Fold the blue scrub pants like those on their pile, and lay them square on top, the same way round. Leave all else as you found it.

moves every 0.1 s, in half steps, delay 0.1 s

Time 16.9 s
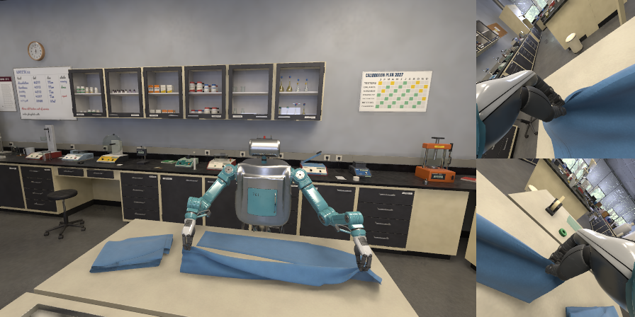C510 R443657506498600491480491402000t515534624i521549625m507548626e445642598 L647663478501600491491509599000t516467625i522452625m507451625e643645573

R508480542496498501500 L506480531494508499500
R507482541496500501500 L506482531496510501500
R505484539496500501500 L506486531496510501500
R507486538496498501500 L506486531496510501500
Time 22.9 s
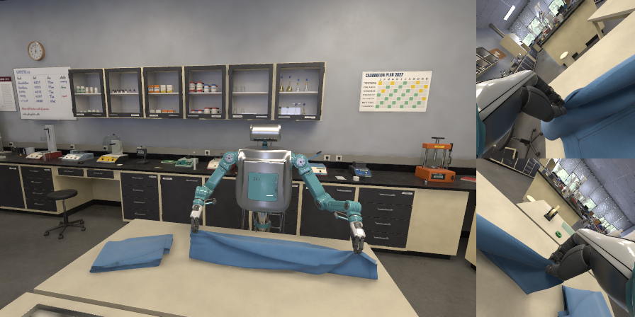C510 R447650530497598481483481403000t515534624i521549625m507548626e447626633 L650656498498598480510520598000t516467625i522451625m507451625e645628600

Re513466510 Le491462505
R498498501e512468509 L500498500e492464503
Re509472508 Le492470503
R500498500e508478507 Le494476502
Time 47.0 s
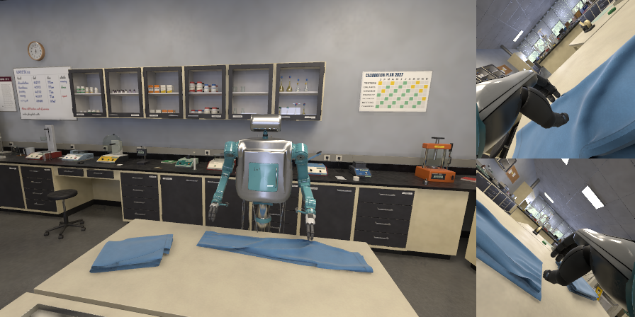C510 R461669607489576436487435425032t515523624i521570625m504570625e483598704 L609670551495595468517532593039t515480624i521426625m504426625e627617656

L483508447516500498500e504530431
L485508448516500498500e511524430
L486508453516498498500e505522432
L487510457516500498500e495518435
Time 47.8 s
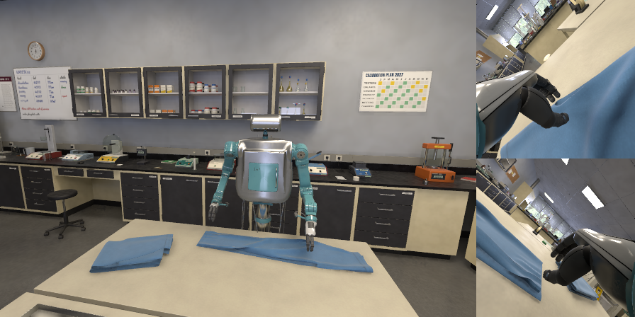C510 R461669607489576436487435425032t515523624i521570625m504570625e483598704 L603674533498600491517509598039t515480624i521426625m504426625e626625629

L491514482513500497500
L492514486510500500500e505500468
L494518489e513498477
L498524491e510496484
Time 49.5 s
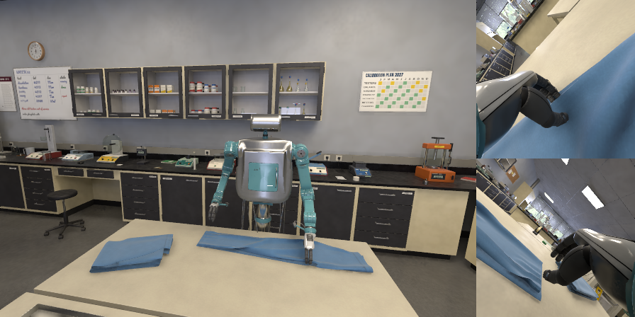C510 R461669607489576436487435425032t515523624i521570625m504570625e483598704 L601688528500600500518500598032t515477624i521430625m504430625e625626620

L501502504t500496500i500505500m500505500
L501502504i500505500m500505500
L501502504t500496500i500506500m500505500
L502502506t500496500i500506500m500505500
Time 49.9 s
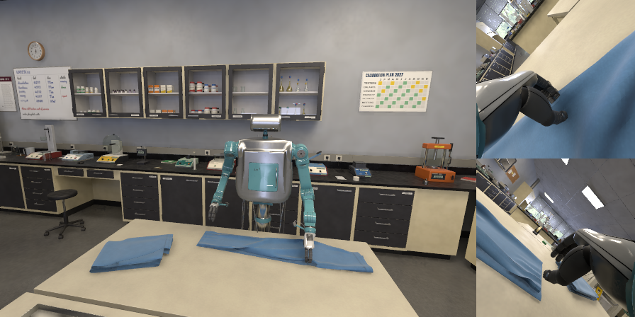C510 R461669607489576436487435425032t515523624i521570625m504570625e483598704 L601688529500600500518500598024t515474624i521435626m504435625e625626621

L502502506t501496500i500506500m500505500
L502502506t501496500i500506500m500506500
L501502504t500496500i500506500m500506500
L501502504t500496500i500507499m500506499
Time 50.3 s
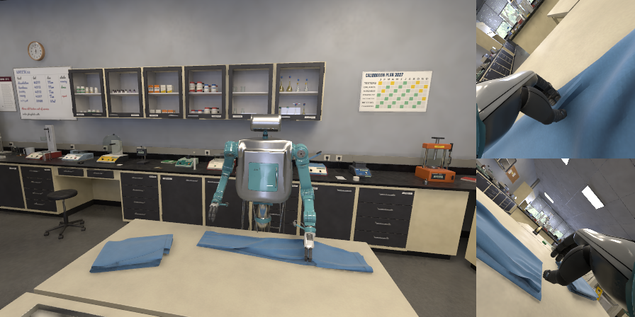C510 R461669607489576436487435425032t515523624i521570625m504570625e483598704 L601688530500600500518500598013t515470624i521442626m504442626e626626622

L501502507t500496500i500507499m500506499
Lt500495500i500507499m500506500
L501502504t500495500
Lt500498499i500507498m500506499
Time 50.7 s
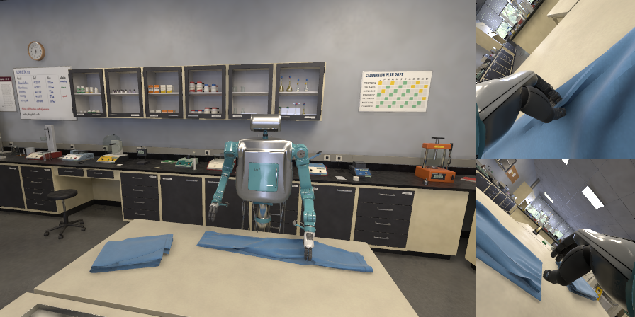C510 R461669607489576436487435425032t515523624i521570625m504570625e483598704 L601687531500600500518500598006t515468625i522447626m504447626e626626623

Lt501492498i499507498m501504498
Lt502481494i498513495m501508496
Lt503470489i497519491m501510494
Lt503469487i497521490m501511494
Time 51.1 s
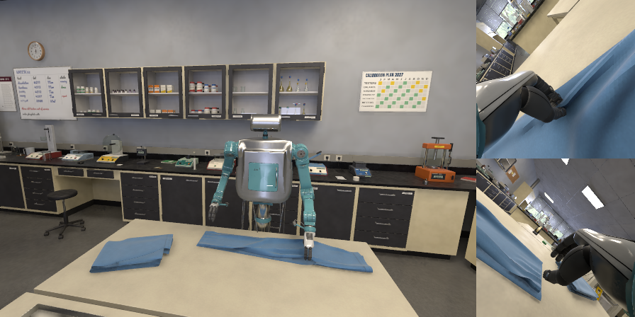C510 R461669607489576436487435425032t515523624i521570625m504570625e483598704 L601687531500600500518500598003t515467625i522449626m504449626e626626623

hold
hold
L500502500
hold
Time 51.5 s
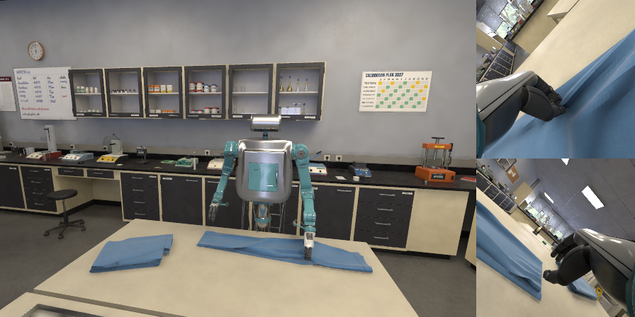C510 R461669607489576436487435425032t515523624i521570625m504570625e483598704 L601688531500600500518500598000t516464624i522449626m506449626e626626623

hold
L500498500
L499494498
L499492496
L499492493
L498494491
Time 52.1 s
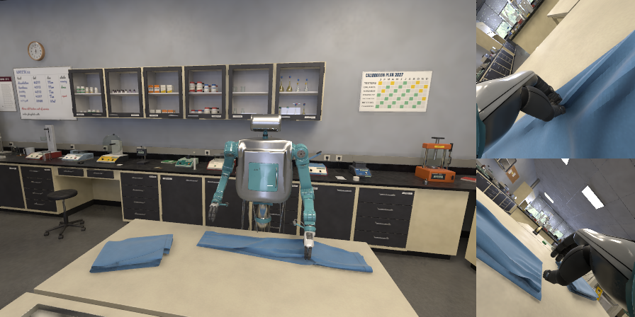C510 R461669607489576436487435425032t515523624i521570625m504570625e483598704 L601686531500600500518500598000t516464624i522449626m506449626e626626623

L499496488
L500498487
L499500486
L498500484
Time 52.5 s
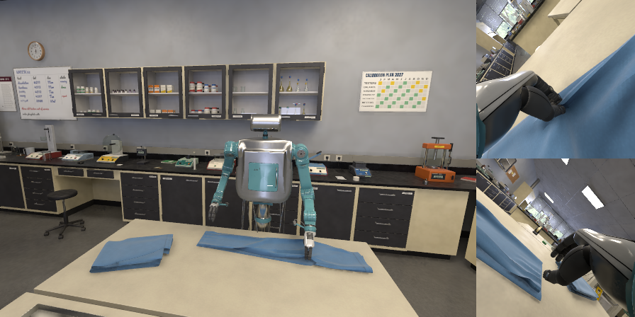C510 R461669607489576436487435425032t515523624i521570625m504570625e483598704 L601686529500600500518500598000t516464624i522449626m506449626e626626621

L498500481
L499500483
L500498487
L499498493
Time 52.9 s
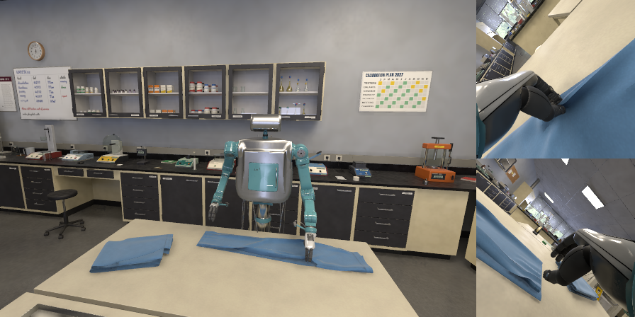C510 R461669607489576436487435425032t515523624i521570625m504570625e483598704 L601686525500600500518500598000t516464624i522449626m506449626e625626617

L500500497
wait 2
Lt502475489i497518491m499509495
Lt501489495i499503497m499497498
Lt499509500i499483501m498482501
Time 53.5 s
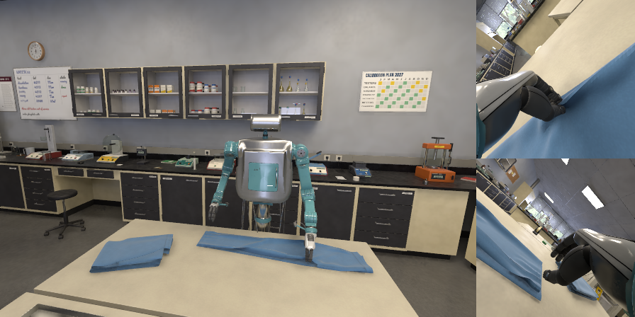C510 R461669607489576436487435425032t515523624i521570625m504570625e483598704 L601686525500600500518500598000t516464624i522449626m505449626e625626617

Lt499517501i499478500m499479500
Lt499521501i499479499m499482499
Lt499513501m500490499
Lt500505500i500496500m500496500
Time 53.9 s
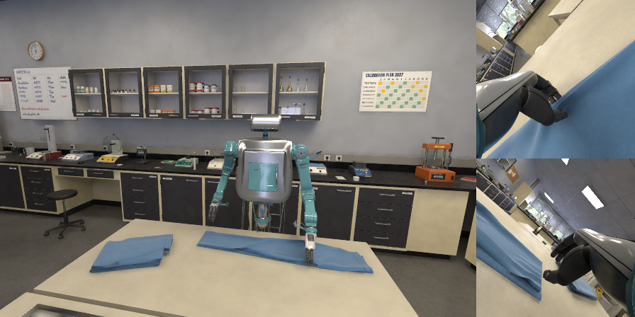C510 R461669607489576436487435425032t515523624i521570625m504570625e483598704 L601685525500600500518500598036t515479624i521428625m504428625e625626617

hold
Lt500499500
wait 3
L500498500
L500492500
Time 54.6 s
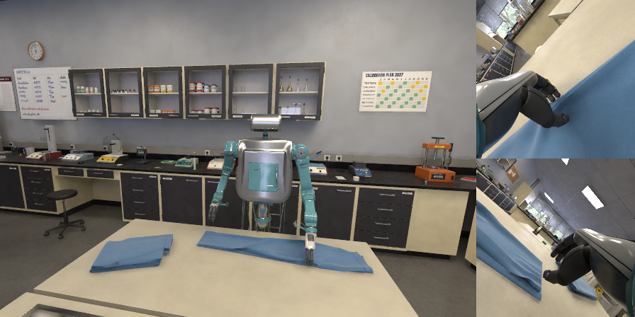C510 R461669607489576436487435425032t515523624i521570625m504570625e483598704 L601685525500600500518500598040t515481624i521426626m504425625e625626617

L500484500500498500500
L500480500
L500478500500498500500
L501478502
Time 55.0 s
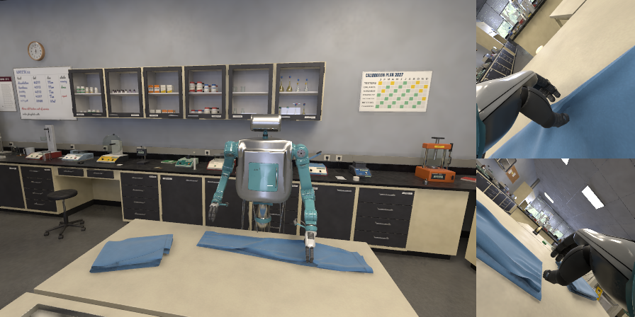C510 R461669607489576436487435425032t515523624i521570625m504570625e483598704 L601682525500600500516500599040t515481624i521426626m504425625e625626617

L503478500500498500500
L503478500500498500500
L503478500500496500500
L503480500
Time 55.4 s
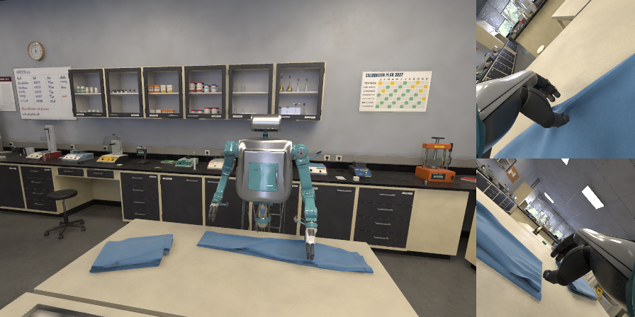C510 R461669607489576436487435425032t515523624i521570625m504570625e483598704 L601677525500600500515500599040t515481624i521426626m504425625e625626618

L504484502500496500500
L506490501500494500500
L508496501500488500500
L514498502500478500500e498502504
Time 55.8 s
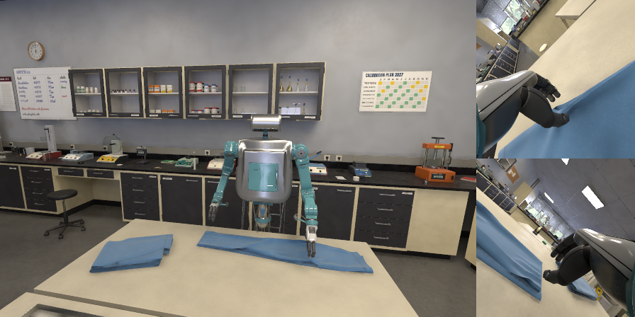C510 R461669607489576436487435425032t515523624i521570625m504570625e483598704 L602675525500600500511500599040t515481624i521426626m504425625e625626619

L524498501500470500500e501502504
L537500501500468500500e499500506
L548502503500466500500e508498504
L560502501500464500500e512496503
